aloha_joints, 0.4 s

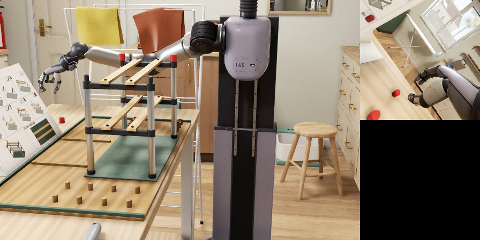R joints 137 132 82 73 -145 -61 21, 99 -776 135, 2 -18 -98, 15 -97 18, 32, tips 12 17 104, 20 62 105, 6 61 105, -8 34 56. Torso joints 838. Base. Camera 1911 52 556, -95 -16 -27, -16 99 0
[2.391, 2.307, 1.435, 1.274, -2.527, -1.069, 0.358, 0.39, 0.012, 0.017, 0.104, 0.020, 0.062, 0.105, 0.006, 0.061, 0.105, -0.008, 0.034, 0.056, 0.838, 0.000, 0.000, 0.000]

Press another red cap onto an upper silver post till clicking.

[2.438, 2.231, 1.245, 0.889, -2.502, -0.750, 0.394, 0.39, 0.013, 0.017, 0.104, 0.020, 0.062, 0.105, 0.006, 0.061, 0.105, -0.008, 0.034, 0.056, 0.839, 0.000, 0.000, 0.000]
